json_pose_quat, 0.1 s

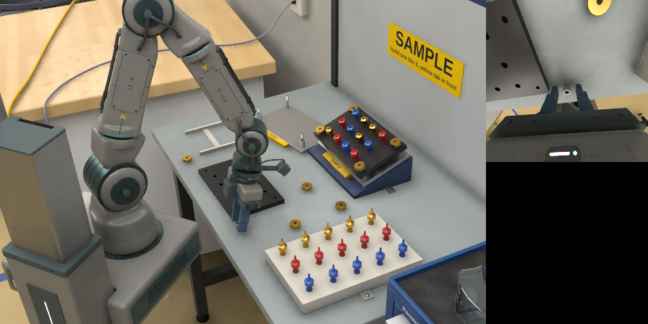R 208 -213 822, -14 14 -98, -69 -73 -1, 33. Base. Camera -816 -844 1782, 72 43 -55, 47 -88 -7
{"arm": {"position": [0.208, -0.213, 0.822], "rotation": [0.041, -0.925, 0.367, 0.094], "gripper": 0.033}, "base": [0.000, 0.000, 0.000]}

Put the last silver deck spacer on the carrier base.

{"arm": {"position": [0.208, -0.212, 0.816], "rotation": [0.041, -0.925, 0.367, 0.093]}}
